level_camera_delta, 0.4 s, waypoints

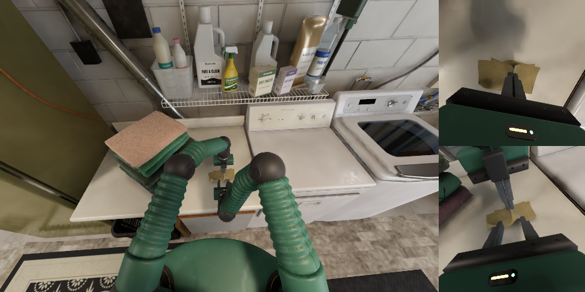R 14 784 401, -2 58 82, 100 -1 3, 44. L 12 797 484, 0 100 0, 100 -1 6, 2. Base. Head 2 49. Camera 837, -1 76 66, 100 2 0

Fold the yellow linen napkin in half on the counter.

R500499500500500500500 L500497500500500500498 B500500500
